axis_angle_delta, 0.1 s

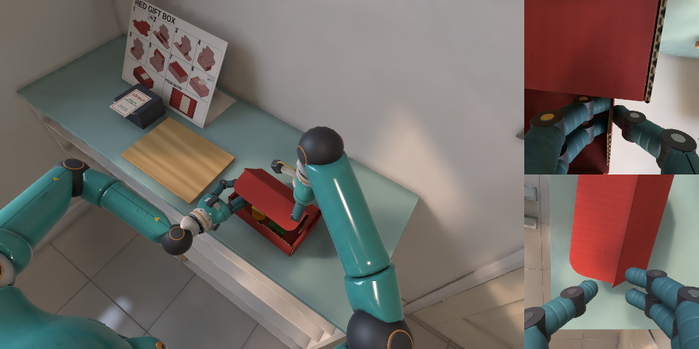R 570 -74 1032, 13 2 -99, 97 20 13, 26, tips 0 -22 145, 12 21 146, -12 21 147. L 583 107 921, 99 -6 -13, 5 100 -6, 0, tips 0 7 145, 12 -7 146, -12 -6 147. Base. Camera 216 -170 1645, 49 29 -82, 59 -80 7

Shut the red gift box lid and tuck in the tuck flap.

right position: 0.0 4.3 1.0; rotation: 0.60 0.61 -0.52 15.4; gripper: 2.6; thumb: 0.0 0.0 0.0; index: 0.0 -0.1 0.0; middle: 0.0 0.0 0.0
left position: 0.1 0.0 -0.1; rotation: 0.30 0.96 0.01 0.2; thumb: 0.0 -2.8 -1.8; index: 0.0 2.3 -1.3; middle: 0.0 2.6 -1.5
base: 0.0 0.0 0.0
